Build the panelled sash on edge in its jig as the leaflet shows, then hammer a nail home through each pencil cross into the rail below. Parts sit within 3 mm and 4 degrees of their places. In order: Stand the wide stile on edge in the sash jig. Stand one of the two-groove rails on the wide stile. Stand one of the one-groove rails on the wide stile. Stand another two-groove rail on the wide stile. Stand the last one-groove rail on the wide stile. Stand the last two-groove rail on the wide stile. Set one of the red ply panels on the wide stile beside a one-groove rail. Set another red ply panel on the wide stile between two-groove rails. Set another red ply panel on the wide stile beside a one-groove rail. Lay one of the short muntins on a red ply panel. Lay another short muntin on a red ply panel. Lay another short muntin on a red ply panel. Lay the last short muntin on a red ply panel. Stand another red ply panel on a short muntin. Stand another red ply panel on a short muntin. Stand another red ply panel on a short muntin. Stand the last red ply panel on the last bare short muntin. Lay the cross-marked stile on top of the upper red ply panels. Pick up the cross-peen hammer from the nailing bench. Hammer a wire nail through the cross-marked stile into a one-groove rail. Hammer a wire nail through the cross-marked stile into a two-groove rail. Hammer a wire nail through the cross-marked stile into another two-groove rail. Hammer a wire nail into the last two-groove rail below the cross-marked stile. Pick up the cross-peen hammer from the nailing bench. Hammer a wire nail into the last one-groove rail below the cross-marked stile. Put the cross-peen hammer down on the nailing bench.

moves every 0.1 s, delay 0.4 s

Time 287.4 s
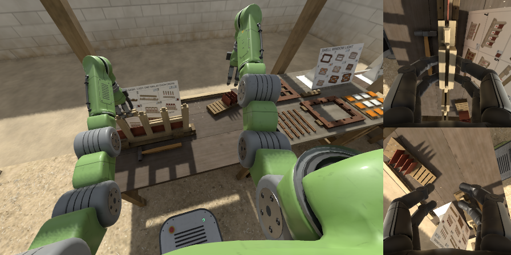C553 R554604406501600500476500403043t519471647i518529647m482529647r482471647e550564332 L417632374509600501475501597021t518518646i518481646m482481646r482518646e431591301 E486553

L500503498500500501500
L501504498499500503500
L503506499499500505500
L503507499499500505500
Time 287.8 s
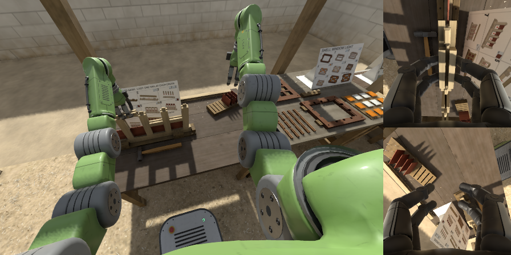C553 R554604406501600500476500403043t519471647i518529647m482529647r482471647e550564332 L417633374509600501475501597021t518518646i518481646m482481646r482518646e431591301 E486553

L502508498499501505500
hold
L500501498
hold
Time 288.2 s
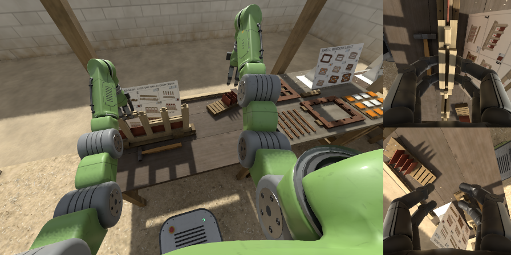C553 R554604406501600500476501403043t519471647i518529647m482529647r482471647e550564332 L417636375503600500475501597021t518518646i518481646m482481646r482518646e433593302 E486553

hold
hold
hold
hold
L500499497
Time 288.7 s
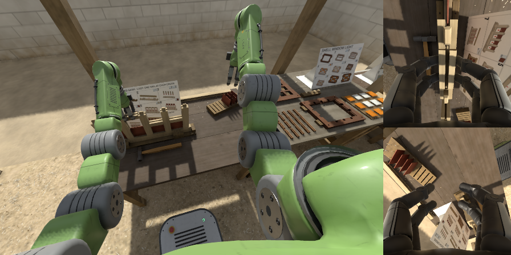C553 R554604406501600500476500403043t519471647i518529647m482529647r482471647e550564332 L417637375501600499476501597021t518518646i518481646m482481646r482518646e434594301 E486553

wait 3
L500512498
L500526498
L500536498
L499535499
L499531499
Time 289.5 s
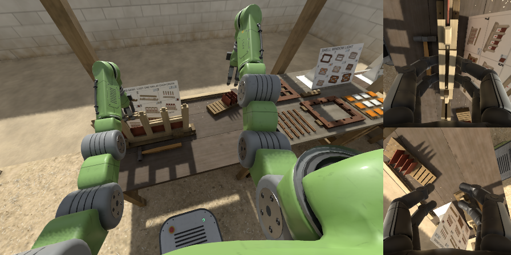C553 R554604406501600500476500403043t519471647i518529647m482529647r482471647e550564332 L417637374501600500476501597021t518518646i518481646m482481646r482518646e434595301 E486553

L499523498
L500517498
L500513498
L500507498
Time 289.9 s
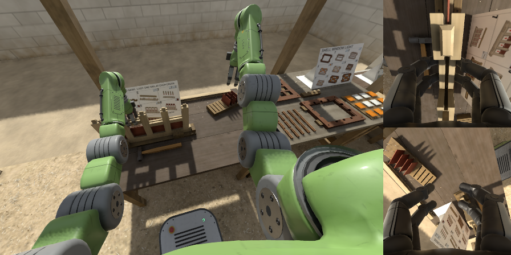C553 R554604406501600500476500403043t519471647i518529647m482529647r482471647e550564332 L417652374501600499476501597021t518518646i518481646m482481646r482518646e434602300 E486553

hold
hold
Lt500483493i500526489m500525489r500476490
Lt500499500i500501500m500501500r500499500
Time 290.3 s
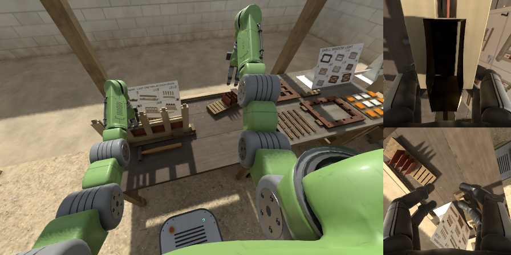C553 R554604406501600500476501403043t519471647i518529647m482529647r482471647e550564332 L417659375501600499476501597021t518518646i518481646m482481646r482518646e434605300 E486553

Lt500501500i500499500m500499500r500501500
Lt500501500i500499500m500499500r500501500
Lt500502500i500499500m500499500r500501500
Lt500502500i500499500m500498500r500502500
Lt500508500i500492500m500492500r500508500
Lr500508500
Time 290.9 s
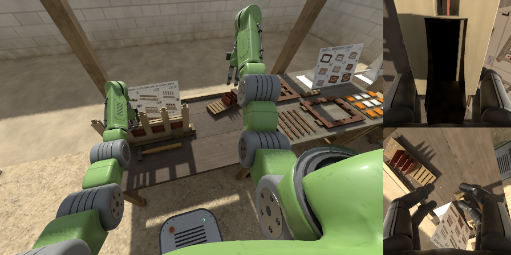C553 R554604407501600500476501403043t519471647i518529647m482529647r482471647e550564332 L417659375501600499476501597025t518520646i518479647m482479646r482520646e434605300 E486553

Lt500505500m500495500r500506500
hold
hold
hold
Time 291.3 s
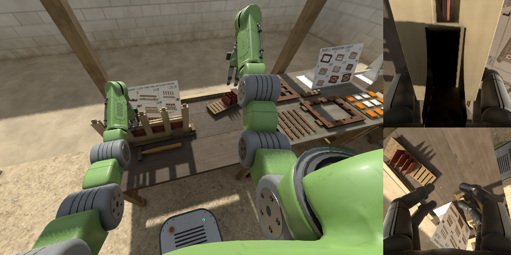C553 R554604406501600500476501403043t519471647i518529647m482529647r482471647e550564332 L417659374501600499476501597035t518526646i518475647m482474647r482525647e434605299 E486553

R499497498 L500498499
R499492498e500495502 L500493498e500491503
R500486498e500488502 L500486498e499484503
R500478497e500481501 L500478498e499476502
R500473497e500475501 L500473498e499473502
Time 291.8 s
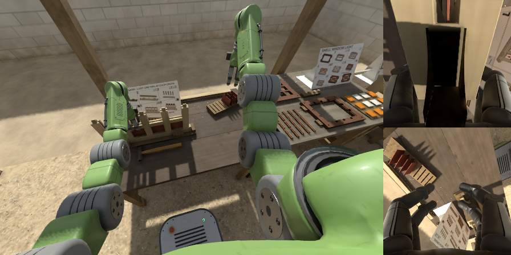C553 R554604406501600500476500403043t519471647i518529647m482529647r482471647e550564332 L417659374501600499476501597042t518529646i518471647m482471647r482529647e434605299 E486553

R500468497e500470502 L500468498e499471503
R500471497e500472502 L500470498e499472503
R500473498e500474502 L500473498e499472503
R499475498e500476502 L500475498e499473502
